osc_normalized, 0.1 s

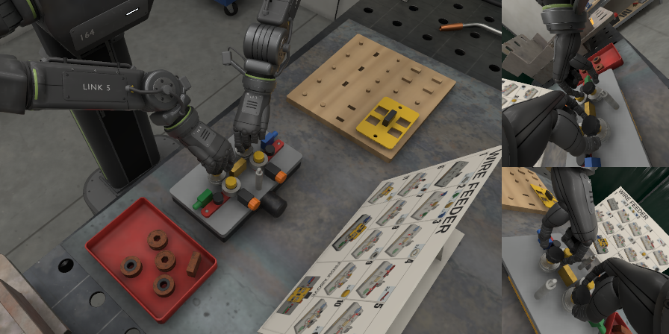R 513 -51 101, -1 -1 -100, 92 38 -1, 21, tips 10 17 105, 15 62 105, 5 38 53, -9 36 47, -18 35 43. L 509 35 101, -1 2 -100, -47 88 2, 21, tips 14 -16 104, 13 -63 105, 5 -37 54, -8 -36 47, -18 -35 43. Base. Camera 905 -339 778, -41 40 -82, 70 71 0

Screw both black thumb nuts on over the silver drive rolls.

[0.000, 0.000, 0.000, 0.012, 0.005, 0.228, 0.43, 0.006, -0.005, 0.005, -0.009, 0.009, 0.000, 0.000, -0.006, 0.026, -0.004, -0.004, 0.017, -0.004, 0.005, 0.009, -0.003, -0.002, 0.001, -0.009, -0.009, 0.223, 0.41, 0.000, 0.000, 0.000, 0.000, 0.000, 0.000, 0.000, 0.000, 0.000, 0.000, 0.007, 0.021, 0.006, 0.009, 0.021, 0.000, 0.000, 0.000]
